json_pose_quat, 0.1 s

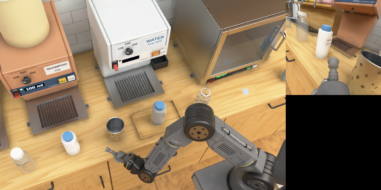R 391 495 99, 76 65 0, 58 -67 47, 40. Base. Camera -71 570 1319, 46 -22 -86, -37 -93 4
{"arm": {"position": [0.391, 0.495, 0.099], "rotation": [0.078, -0.583, -0.399, -0.703], "gripper": 0.040}, "base": [0.000, 0.000, 0.000]}

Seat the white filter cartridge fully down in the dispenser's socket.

{"arm": {"position": [0.395, 0.534, 0.093], "rotation": [0.061, -0.593, -0.385, -0.705]}}
